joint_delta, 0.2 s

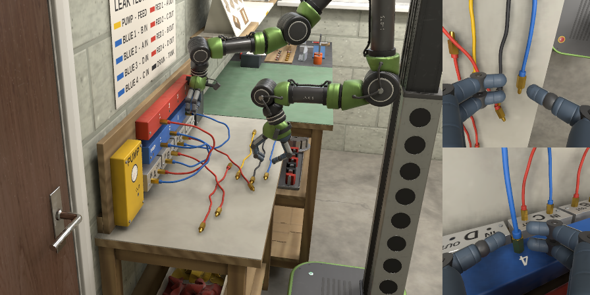R joints -22 34 51 -20 -89 -65, 637 7 985, 8 34 -94, -1 94 34, 25, tips 0 -21 130, 12 20 131, -12 20 130. L joints -6 -15 101 4 -113 8, 338 189 912, 21 -1 -98, -98 -2 -21, 24, tips 0 21 130, 12 -20 131, -12 -20 131. Torso joints 836. Base. Camera 192 1701 1614, 18 -90 -40, -98 -20 2

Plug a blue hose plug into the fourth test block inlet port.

R504446615500437494499t500500500i500500500m500501500 L500500501500500500501t500500500i500500500m500500500 B500500500
